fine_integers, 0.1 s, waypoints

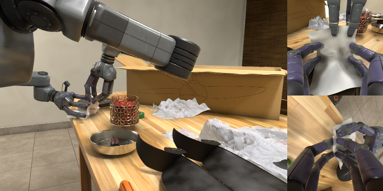R 512 -52 86, -2 35 -94, -3 94 35, 0, tips 22 -6 178, 22 11 177, -22 7 178, -22 -9 178. L 526 -4 33, 11 -96 -25, -99 -11 0, 74, tips 22 47 176, 22 -46 176, -22 -47 176, -22 48 176. Camera -379 -660 296, 91 38 -18, 39 -92 0
51239,-5193,8590,451,-30785,-5504,0,2203,-617,17767,2211,1136,17702,-2211,742,17775,-2211,-944,17752,52575,-354,3290,14820,-13245,11488,7435,2179,4727,17594,2211,-4628,17566,-2211,-4721,17619,-2211,4840,17562

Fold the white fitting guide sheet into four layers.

51237,-5181,8585,458,-30785,-5498,0,2208,1973,16358,2211,-2309,15835,-2211,-2822,15646,-2211,2504,15710,52603,-120,3773,14830,-13240,11489,6622,2179,4227,17594,2211,-3928,17566,-2211,-3921,17519,-2211,4240,17562
